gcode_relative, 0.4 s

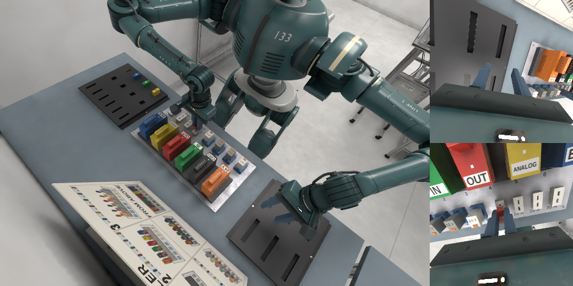R 328 -40 37, 0 0 -100, 0 -100 0, 12. L 408 330 63, 26 -33 -91, 0 -94 34, 46. Base. Camera 689 272 668, -46 -29 -84, -66 74 11

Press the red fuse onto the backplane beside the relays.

T1 G91 G1 X0.7 Y0.6 Z-3.6 A0.0 B0.0 C0.0 S0.1
